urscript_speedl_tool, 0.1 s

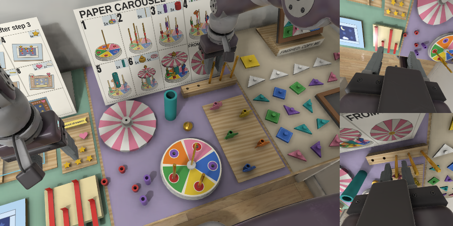R 133 564 509, 0 100 -1, 95 0 31, 26. L -229 446 168, 0 100 0, 95 -1 31, 60. Base. Camera 1469, 0 86 52, 100 0 0

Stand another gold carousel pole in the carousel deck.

speedl(in_tool([0.000, 0.000, 0.000, -0.01, 0.02, 0.01]), a=5) # right
rq_move(185) # right
speedl(in_tool([0.000, 0.000, 0.000, 0.00, 0.00, 0.00]), a=5) # left
rq_move(93) # left
set_base([0.000, 0.000, 0.00])
